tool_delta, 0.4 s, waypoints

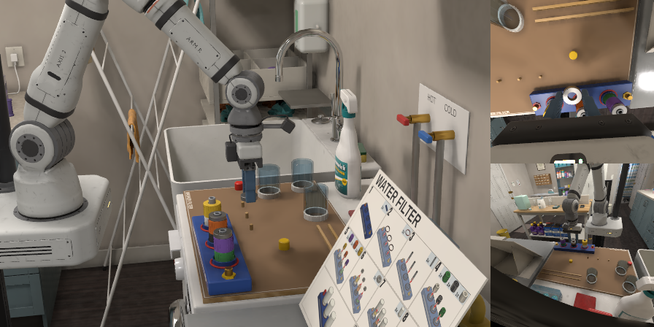R -8 564 1435, 1 100 -1, 13 -1 -99, 36. Base. Camera 708, -1 33 94, 100 3 0

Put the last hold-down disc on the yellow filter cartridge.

R429439502501499501464 B500500500
